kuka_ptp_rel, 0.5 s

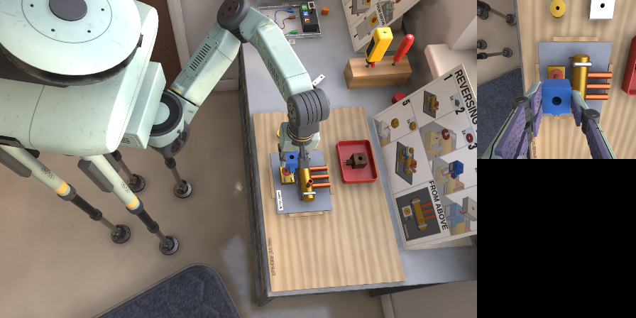R joints -65 114 62 117 55 101 14, 581 -17 147, 0 0 -100, 97 25 0, 36. Torso joints 560. Base. Camera 510 -438 1053, -7 39 -92, 98 17 0

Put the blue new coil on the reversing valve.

PTP_REL {A1 -0.43, A2 -0.50, A3 0.58, A4 0.66, A5 0.38, A6 -0.43, A7 -0.06}
GRIP(28.9)
